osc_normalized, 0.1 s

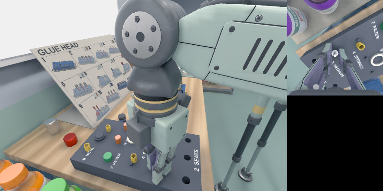R 741 -42 19, 0 0 -100, 26 -96 0, 14. Base. Camera 828 105 277, -37 -80 -48, -89 45 -6

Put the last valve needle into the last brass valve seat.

[0.000, -0.002, 0.076, 0.000, 0.000, 0.000, 0.87, 0.000, 0.000, 0.000]
